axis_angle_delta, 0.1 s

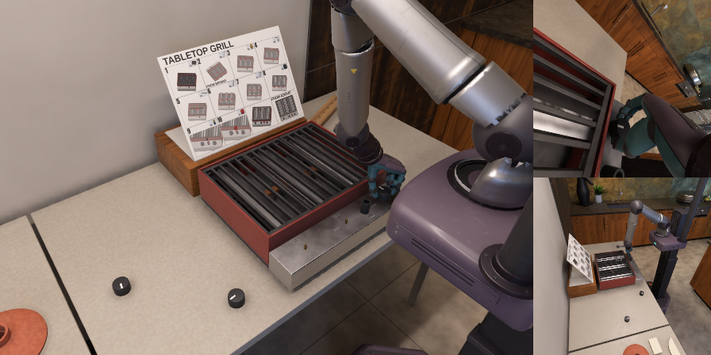R 331 -121 105, -18 5 -98, -26 -96 0, 30, tips 15 23 124, 23 68 125, 7 69 125, -10 43 56, -22 42 51. Base. Camera -126 641 833, 61 -48 -64, -62 -79 1

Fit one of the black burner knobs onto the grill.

position: 0.1 0.1 -0.3; gripper: 1.5; thumb: 0.1 2.0 -0.5; index: -0.1 -1.0 -0.3; middle: 0.0 -1.0 -0.4; ring: 0.0 0.0 0.0; little: 0.1 -0.1 0.0
base: 0.0 0.0 0.0
